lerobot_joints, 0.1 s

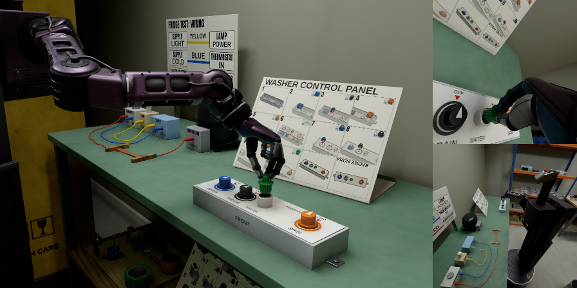R joints 114 129 -109 84 51 -55 13, 122 -720 115, -21 -19 -96, 61 -79 2, 4, tips 13 31 104, 20 44 105, 7 50 106, -9 36 47, -18 35 43. Torso joints 710. Base. Camera -557 -1039 380, 81 52 -26, 54 -84 0
{"j1.pos": 114.4, "j2.pos": 128.9, "j3.pos": -108.9, "j4.pos": 84.3, "j5.pos": 50.7, "j6.pos": -54.5, "j7.pos": 13.1, "grip.pos": 5, "thumb_x.pos": 12.7, "thumb_y.pos": 30.7, "thumb_z.pos": 104.1, "index_x.pos": 19.8, "index_y.pos": 43.7, "index_z.pos": 104.7, "middle_x.pos": 7.0, "middle_y.pos": 50.2, "middle_z.pos": 105.7, "ring_x.pos": -8.7, "ring_y.pos": 36.4, "ring_z.pos": 46.8, "little_x.pos": -18.3, "little_y.pos": 34.9, "little_z.pos": 42.6, "t1.pos": 709.9, "forward.pos": 0.0, "left.pos": 0.0, "turn_left.pos": 0.0}

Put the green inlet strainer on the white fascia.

{"j1.pos": 114.6, "j2.pos": 129.3, "j3.pos": -108.9, "j4.pos": 84.3, "j5.pos": 50.8, "j6.pos": -54.1, "j7.pos": 13.0, "grip.pos": 0, "thumb_x.pos": 11.7, "thumb_y.pos": 45.0, "thumb_z.pos": 98.8, "index_x.pos": 19.3, "index_y.pos": 42.1, "index_z.pos": 104.0, "middle_x.pos": 4.7, "middle_y.pos": 37.5, "middle_z.pos": 99.2, "ring_x.pos": -9.0, "ring_y.pos": 35.9, "ring_z.pos": 46.3, "little_x.pos": -17.9, "little_y.pos": 34.4, "little_z.pos": 42.9, "t1.pos": 709.9, "forward.pos": 0.0, "left.pos": -0.1, "turn_left.pos": 0.0}
